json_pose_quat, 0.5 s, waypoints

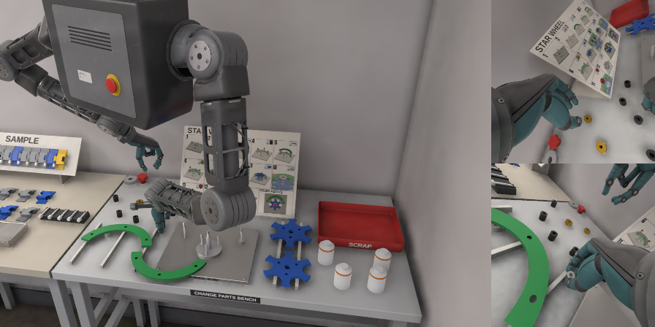R 116 93 4, 0 0 -100, 66 75 0, 12, tips 15 30 125, 24 58 126, 7 57 126, -10 41 66. L 222 240 141, 1 0 -100, -94 34 -1, 25, tips 15 -27 124, 23 -67 125, 6 -67 125, -10 -40 66. Base. Camera -622 -822 860, 70 53 -48, 60 -80 0
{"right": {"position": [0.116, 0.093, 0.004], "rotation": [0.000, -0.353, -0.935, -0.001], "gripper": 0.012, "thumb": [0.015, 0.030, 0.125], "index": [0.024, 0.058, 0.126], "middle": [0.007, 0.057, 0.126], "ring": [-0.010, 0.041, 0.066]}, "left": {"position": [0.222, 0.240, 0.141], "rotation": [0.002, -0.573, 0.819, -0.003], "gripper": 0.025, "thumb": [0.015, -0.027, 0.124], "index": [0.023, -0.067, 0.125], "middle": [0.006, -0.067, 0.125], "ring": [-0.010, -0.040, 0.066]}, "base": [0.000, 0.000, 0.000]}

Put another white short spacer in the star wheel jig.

{"right": {"position": [0.139, 0.057, 0.058], "rotation": [-0.004, -0.354, -0.935, 0.000], "gripper": 0.000, "thumb": [0.016, 0.039, 0.122], "index": [0.023, 0.054, 0.124], "middle": [0.006, 0.055, 0.124], "ring": [-0.010, 0.041, 0.062]}, "left": {"position": [0.222, 0.239, 0.141], "rotation": [0.003, -0.570, 0.822, -0.002], "gripper": 0.026, "thumb": [0.014, -0.026, 0.124], "middle": [0.006, -0.068, 0.125], "ring": [-0.010, -0.041, 0.065]}}
